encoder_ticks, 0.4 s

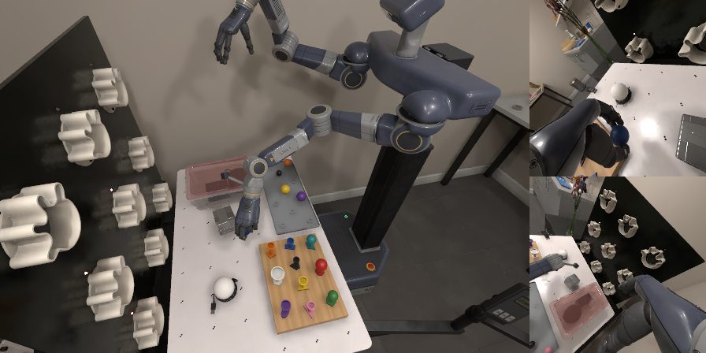R joints 23 110 -35 56 73 -110 3, 552 -152 571, 0 0 -100, 85 52 0, 96, tips 15 -12 123, 21 106 124, 4 106 125, -13 107 122, -28 104 102. L joints -42 77 96 65 -109 -53 53, 611 234 113, 1 0 -100, -42 -91 0, 32, tips 15 -22 124, 24 -69 125, 7 -70 125, -10 -41 59, -21 -40 54. Torso joints 617. Base. Camera 605 750 881, -10 -70 -70, -99 17 -3
2311,3305,1654,2687,2873,801,2079,96,15,-12,123,21,106,124,4,106,125,-13,107,122,-28,104,102,1568,2926,3136,2790,804,1443,2646,32,15,-22,124,24,-69,125,7,-70,125,-10,-41,59,-21,-40,54,617,0,0,2048

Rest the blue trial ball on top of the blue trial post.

2310,3304,1654,2687,2873,802,2078,96,15,-12,123,21,106,124,4,106,125,-13,107,122,-28,104,102,1447,2986,3197,3085,883,1516,2446,18,15,-27,123,24,-67,125,7,-67,125,-10,-41,58,-21,-40,54,617,0,0,2048
